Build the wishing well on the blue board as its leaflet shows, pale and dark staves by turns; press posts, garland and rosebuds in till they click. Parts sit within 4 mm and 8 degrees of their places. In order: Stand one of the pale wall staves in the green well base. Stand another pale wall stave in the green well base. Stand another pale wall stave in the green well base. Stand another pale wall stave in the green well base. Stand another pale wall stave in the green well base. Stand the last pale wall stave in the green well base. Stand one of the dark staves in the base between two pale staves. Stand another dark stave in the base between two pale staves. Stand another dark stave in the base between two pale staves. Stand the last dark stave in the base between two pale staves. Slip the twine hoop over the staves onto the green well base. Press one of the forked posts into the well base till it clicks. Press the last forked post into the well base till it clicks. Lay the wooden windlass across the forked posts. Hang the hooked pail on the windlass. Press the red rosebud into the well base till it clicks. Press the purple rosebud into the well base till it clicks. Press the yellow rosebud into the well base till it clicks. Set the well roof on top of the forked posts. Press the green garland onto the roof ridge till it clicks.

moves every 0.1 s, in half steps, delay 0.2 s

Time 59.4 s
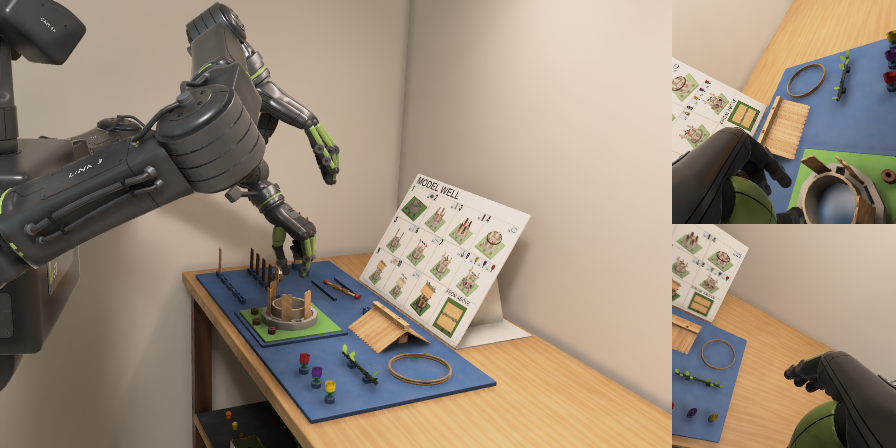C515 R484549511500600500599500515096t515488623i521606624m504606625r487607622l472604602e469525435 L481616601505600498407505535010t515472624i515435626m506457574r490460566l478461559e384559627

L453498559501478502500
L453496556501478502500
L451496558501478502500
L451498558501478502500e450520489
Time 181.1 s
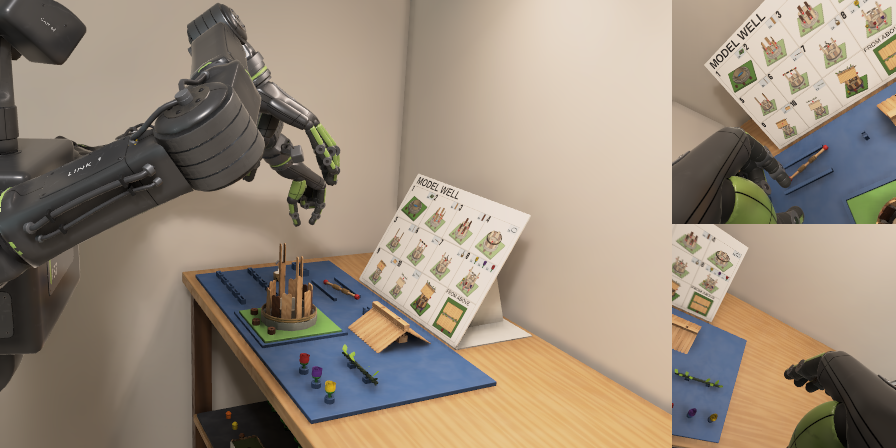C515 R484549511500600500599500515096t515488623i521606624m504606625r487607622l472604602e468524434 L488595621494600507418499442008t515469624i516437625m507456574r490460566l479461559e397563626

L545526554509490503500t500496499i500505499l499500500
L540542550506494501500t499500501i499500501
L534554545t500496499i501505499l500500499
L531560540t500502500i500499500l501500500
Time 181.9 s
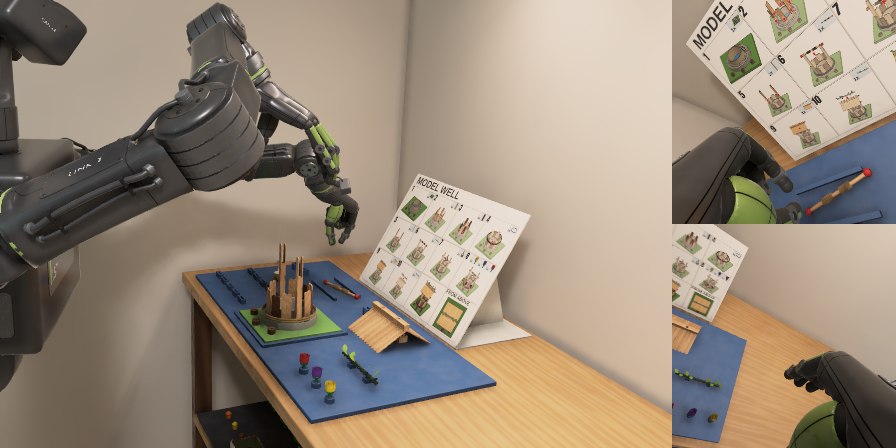C515 R484549511500600500599500515096t515488623i521606624m504606625r487607622l472604602e468524434 L505614643488599512424499435004t515467624i516440625m507456574r490460566l479461559e414569619

L499558503
L497550499
L499540498
L499530498
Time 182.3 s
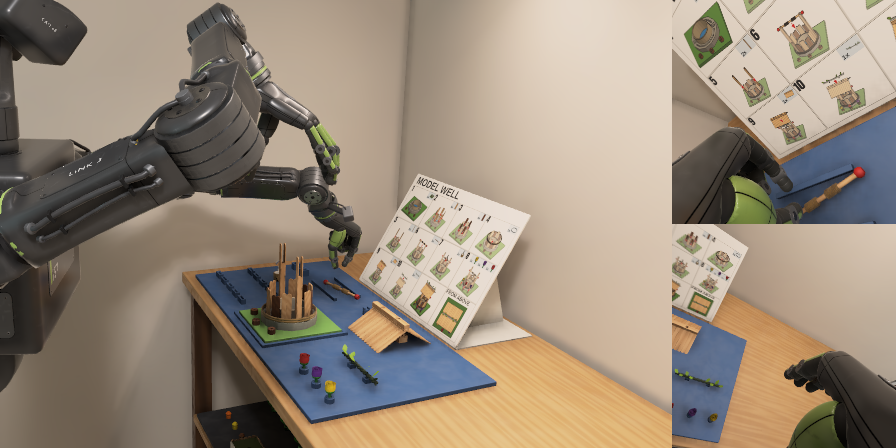C515 R484549511500600500599500515096t515488623i521606624m504606625r487607622l472604602e468524434 L507628645489599513424500435004t515467624i516440625m507456574r490460566l479461559e417574618

L498518497
L498512497
hold
hold
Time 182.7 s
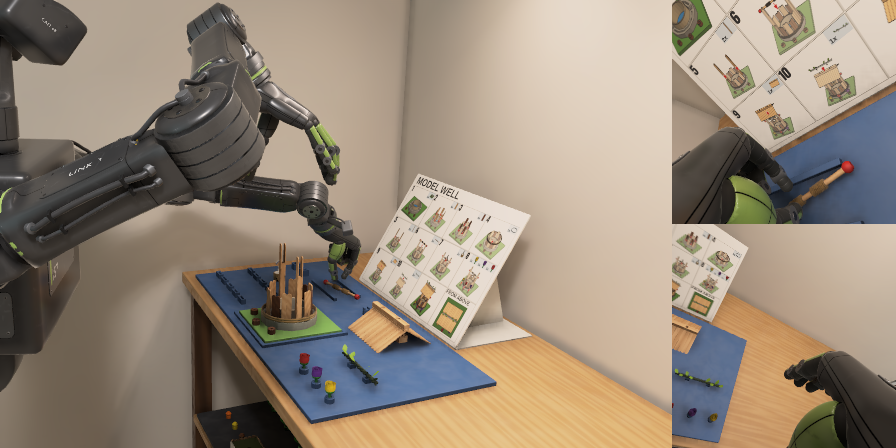C515 R484549511500600500599500515096t515488623i521606624m504606625r487607622l472604602e468524434 L507634645489599513424500435004t515467624i516440625m507456574r490460566l479461559e417577617

hold
L498504497
L500514496
L501518497
L501514497
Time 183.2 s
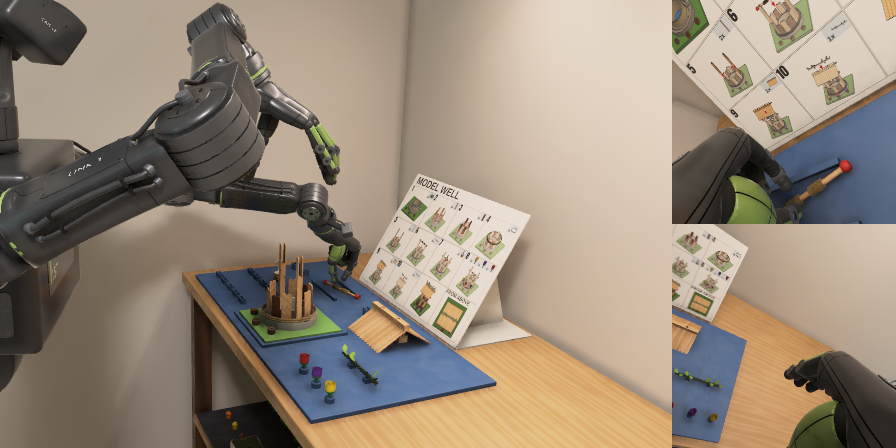C515 R484549511500600500599500515096t515488623i521606624m504606625r487607622l472604602e468524434 L507635645489599513424500435004t515467624i516440625m507456574r490460566l479461559e417577617

L501510497
L500506496
L498502497
L498500497
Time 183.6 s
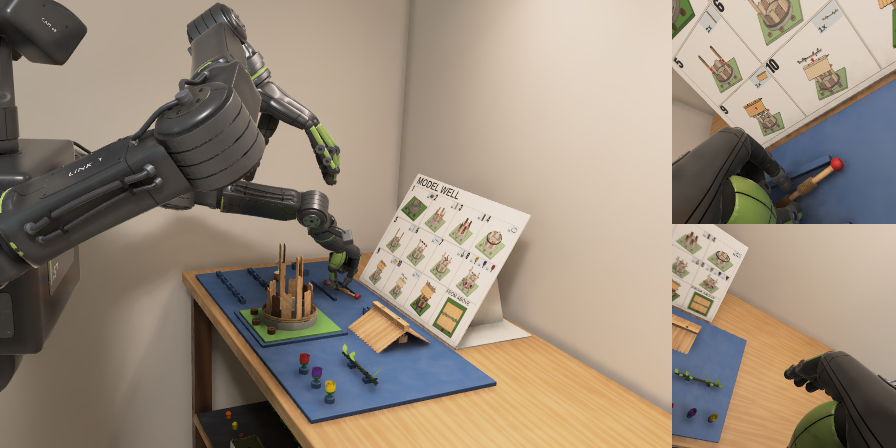C515 R484549511500600500599500515096t515488623i521606624m504606625r487607622l472604602e468524434 L507639645489599513424500435004t515467624i516440625m507456574r490460566l479461559e418579616

L499500498
L499498498
hold
hold
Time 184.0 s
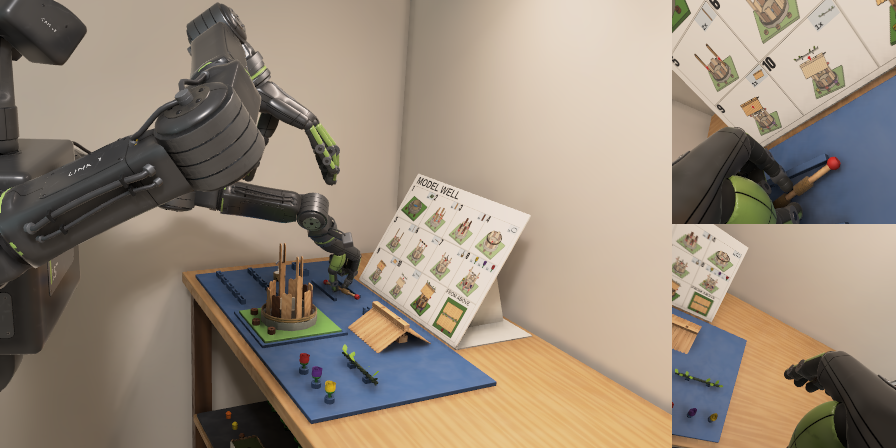C515 R484549511500600500599500515096t515488623i521606624m504606625r487607622l472604602e468524434 L507640644489599513424500435004t515467624i516440625m507456574r490460566l479461559e418580616

hold
L497496499
Lt500496499i500503499m500500499r500500499l500500499
Lt500496500i500503500m499500500r500500501l500500501
hold
L499498498t500498501i500502501m500500501r500500501l500500501
Lt500497501i500503501
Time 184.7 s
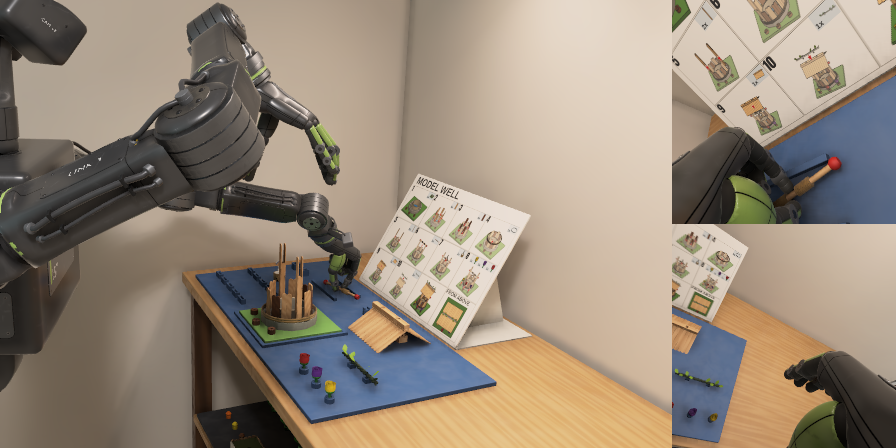C515 R484549511500600500599500515096t515488623i521606624m504606625r487607622l472604602e468524434 L507640645489599513424500435000t515465624i516442625m506456574r490460565l479461559e418580616

L499496498t500496500i501504500
Lt500495500i501506500
Lt500497499i501504499
Lt500494498i501507498m500500498r500500498l500500498
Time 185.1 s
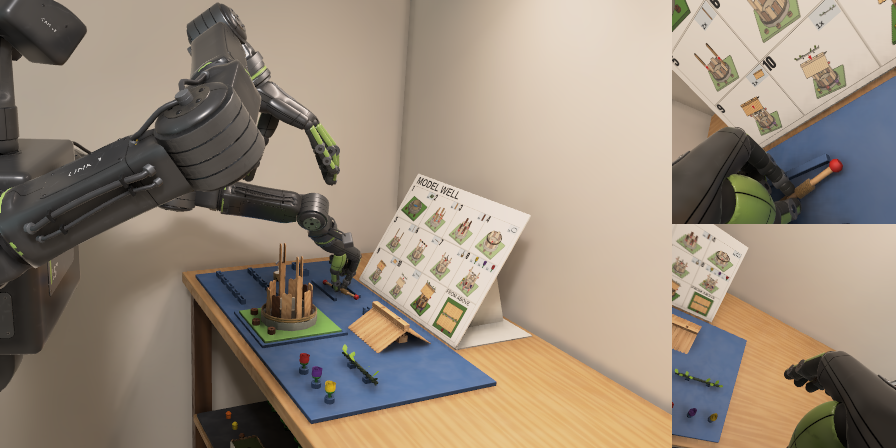C515 R484549511500600500599500515096t515488623i521606624m504606625r487607622l472604602e468524434 L507640645489599513424500435000t515462625i516444626m506456574r490460566l479461560e418580615

Lm500500497r500500497l500500497
Lt501492498i501508498m500500497r500500497
Lm500500497r500500497l500500497
Lm500500497r500500497
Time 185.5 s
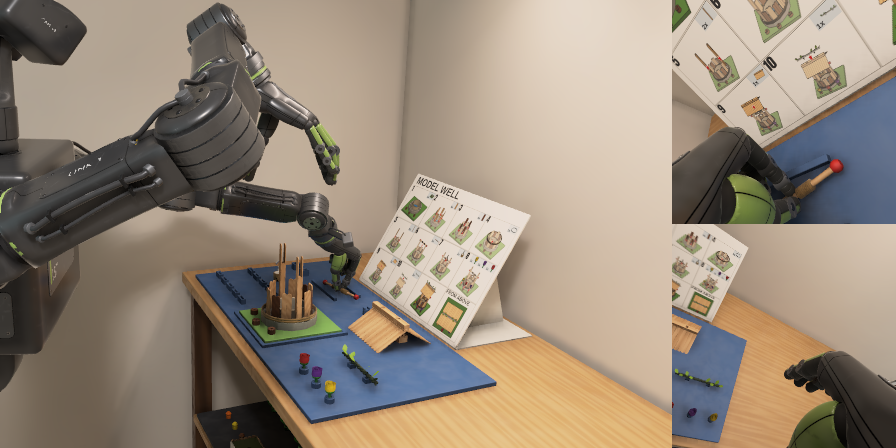C515 R484549511500600500599500515096t515488623i521606624m504606625r487607622l472604602e468524434 L507640645489599513424500435000t515461625i517446626m506456573r490460565l479461558e418580615

hold
Lm500500497r500499498l500499498
hold
L498498497
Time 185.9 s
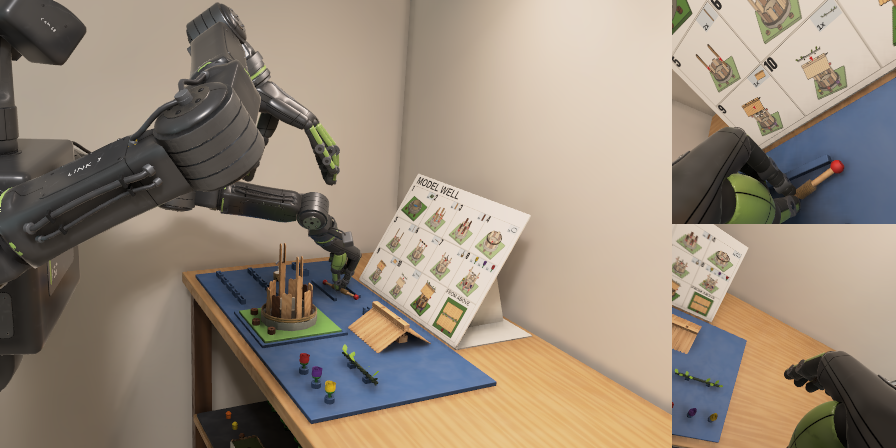C515 R484549511500600500599500515096t515488623i521606624m504606625r487607622l472604602e468524434 L507640645489599513424500435000t515460625i517447626m506456569r490460561l479461555e418579615

L498494497i501506498m500500499r500499499
L496488498
L496486498t500494498i501506498
L499482498t500496499i500504499
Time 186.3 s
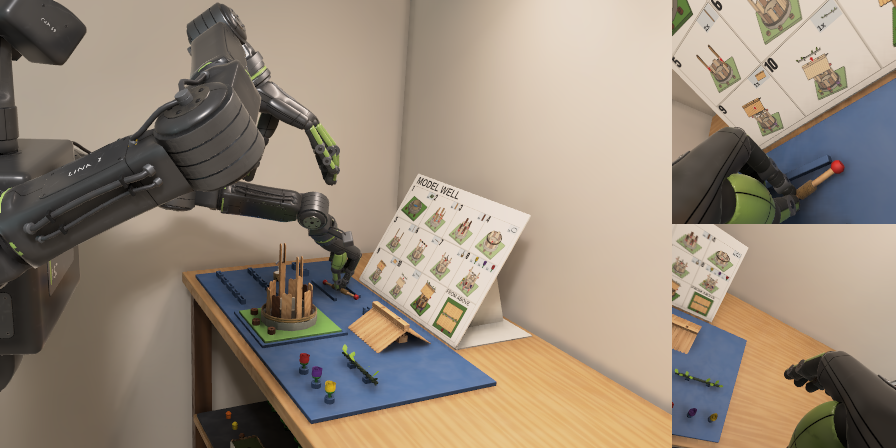C515 R484549511500600500599500515096t515488623i521606624m504606625r487607622l472604602e468524434 L507640645489599513424500435000t515458624i517449626m506456567r490459560l479460554e418579616

L499480498m500500501
L499482498i501505498
L499486498i500503499r500500501l500500501
Lt500498500i500499500m500500503r500501503l500501502
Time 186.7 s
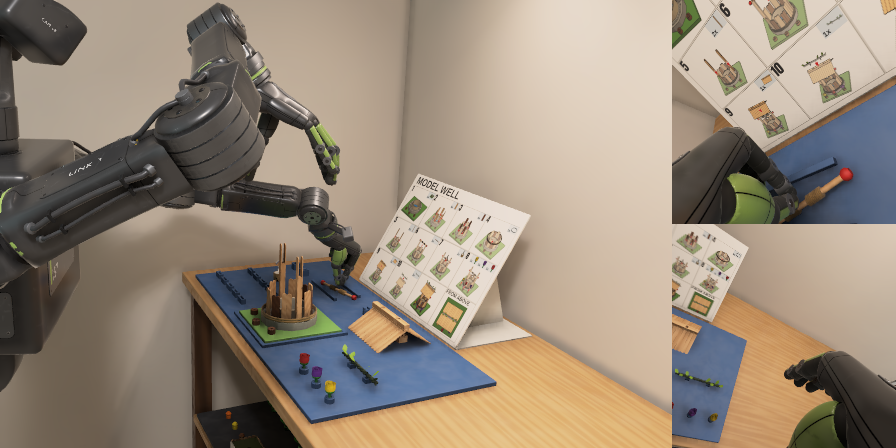C515 R484549511500600500599500515096t515488623i521606624m504606625r487607622l472604602e468524434 L507637645489599513424500435000t515458624i517450625m506456567r490458559l479460554e418578616

L498496497t500498500m500500504r500501504l500501504
Lm500500505r500501504
Lr500500503l500500503
Lm500500502
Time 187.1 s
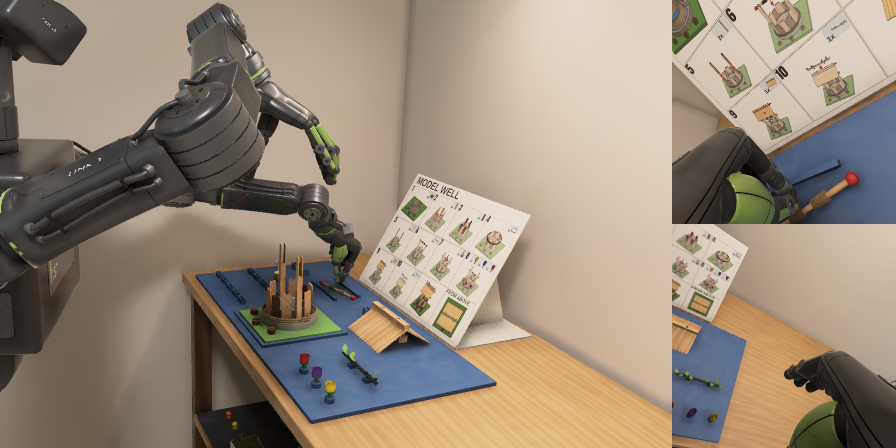C515 R484549511500600500599500515096t515488623i521606624m504606625r487607622l472604602e468524434 L507635645489599513424500435000t515459625i517451625m506456570r490459562l479461556e418578616

Lm500500501r500500501
Lm500500501r500500501
hold
Lm500500501
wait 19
Lt500502500i499492502
Lt500518503i498481504
Lt500529502i497460502
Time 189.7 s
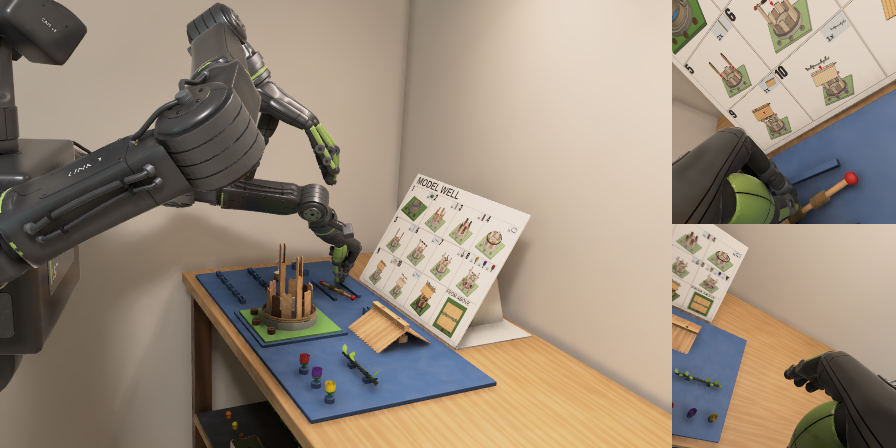C515 R484549511500600500599500515096t515488623i521606624m504606625r487607622l472604602e468524434 L507635645489599513424500435000t515459625i517451625m506456574r490459566l478461559e418578616

Lt501544498i499452498
Lt501534496
Lt501524495
Lt500511497i500492497
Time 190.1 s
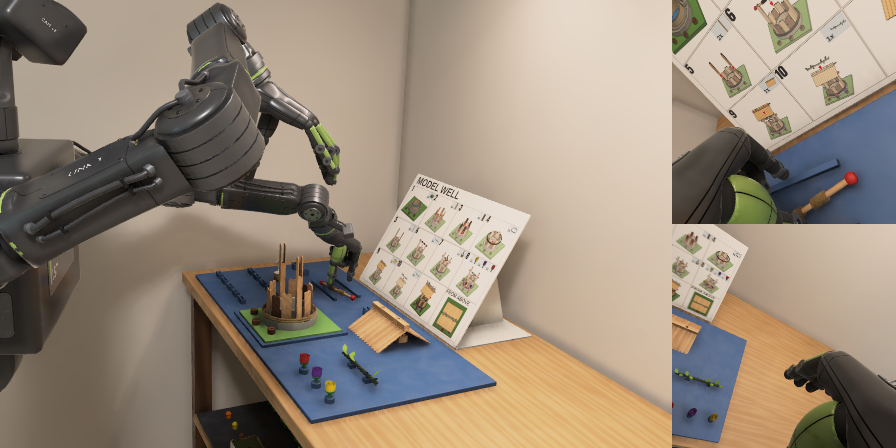C515 R484549511500600500599500515096t515488623i521606624m504606625r487607622l472604602e468524434 L507635645489599513424500435037t515488628i515415628m506456574r490459566l478461559e418578616

hold
hold
L493498497495502496500t500490502i500510501
L491500497490502492500t500485501i500512500
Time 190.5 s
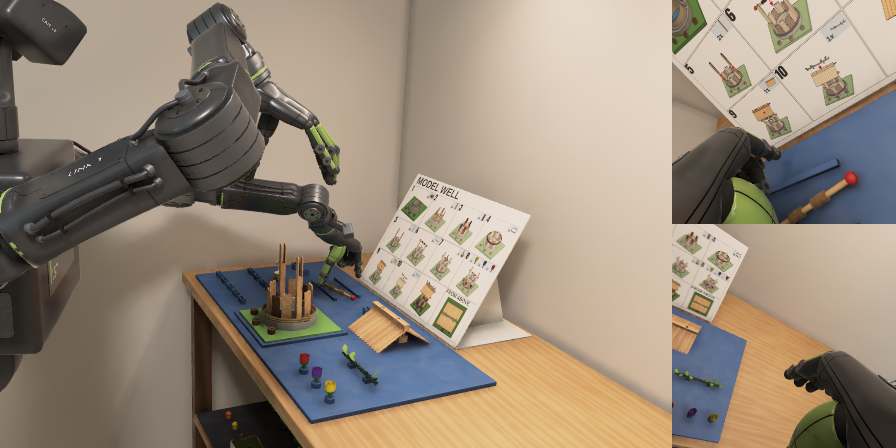C515 R484549511500600500599500515096t515488623i521606624m504606625r487607622l472604602e468524434 L507635645489599513424500435069t515511623i515397625m506456574r490459566l478461559e418578616

L489502498489502490500t500485498
L491502497489504490500t500489493i500509489
L489502498489504490500t500489487i501512482
L491502497489502490500t501489485i501510484
